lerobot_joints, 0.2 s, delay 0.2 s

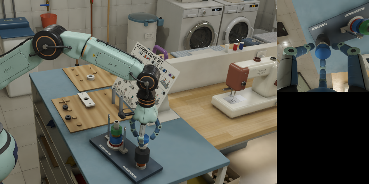R joints 32 41 64 4 69 -89, 527 -325 161, 0 0 -100, 56 83 0, 55, tips 0 -35 146, 31 18 146, -31 18 146. Torso joints 300. Base. Camera 73 -1218 902, 37 79 -48, 92 -39 6
{"j1.pos": 31.9, "j2.pos": 41.2, "j3.pos": 64.3, "j4.pos": 3.7, "j5.pos": 69.4, "j6.pos": -89.3, "grip.pos": 38, "thumb_x.pos": 0.0, "thumb_y.pos": -34.8, "thumb_z.pos": 146.0, "index_x.pos": 30.8, "index_y.pos": 18.0, "index_z.pos": 146.3, "middle_x.pos": -30.8, "middle_y.pos": 17.6, "middle_z.pos": 146.0, "t1.pos": 300.4, "forward.pos": 0.0, "left.pos": 0.0, "turn_left.pos": 0.0}

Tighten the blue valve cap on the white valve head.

{"j1.pos": 31.8, "j2.pos": 41.2, "j3.pos": 64.4, "j4.pos": 3.3, "j5.pos": 69.3, "j6.pos": -136.5, "grip.pos": 38, "thumb_x.pos": 0.0, "thumb_y.pos": -34.8, "thumb_z.pos": 146.0, "index_x.pos": 31.4, "index_y.pos": 18.1, "index_z.pos": 146.3, "middle_x.pos": -31.0, "middle_y.pos": 17.6, "middle_z.pos": 146.0, "t1.pos": 300.4, "forward.pos": 0.0, "left.pos": 0.2, "turn_left.pos": 0.0}
